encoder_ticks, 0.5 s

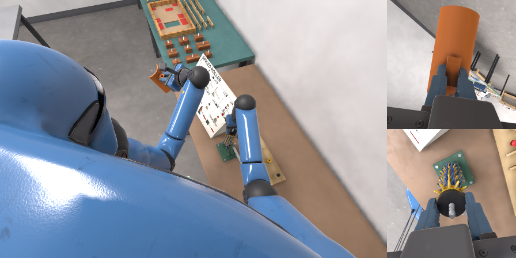R joints -33 24 78 0 -103 -2, 500 57 1001, 0 0 -100, 57 -82 0, 40. L joints 2 8 121 -57 -103 -106, 470 408 1200, 14 82 -56, -95 -5 -32, 17. Torso joints 842. Base. Camera 85 33 1748, 39 23 -89, 51 -86 0
1672,2325,2940,2047,877,2026,40,2066,2144,3423,1402,874,838,17,842,0,0,2048

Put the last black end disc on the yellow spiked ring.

1672,2326,2927,2047,889,2026,55,2066,2144,3423,1401,874,838,10,842,0,0,2048
